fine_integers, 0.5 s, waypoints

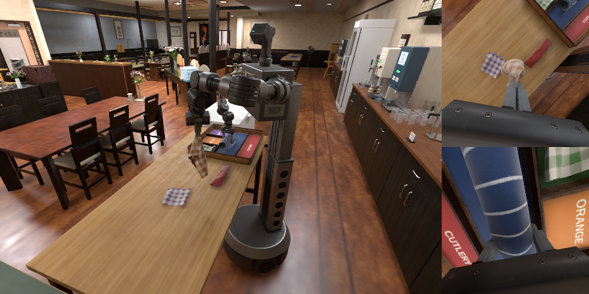R 163 -378 58, 0 0 -100, 84 -54 0, 59. L 471 239 406, 0 -31 -95, -100 1 0, 2. Base. Camera 567 1246 841, -19 -87 -45, -98 21 0
16332,-37776,5803,-27575,-15041,60,5928,47062,23880,40591,20449,-20541,3218,225,0,0,0

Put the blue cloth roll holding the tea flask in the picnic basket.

15274,-37016,3973,-27574,-15043,51,4942,47066,23944,40579,20437,-20546,3224,24,20,-1,-1
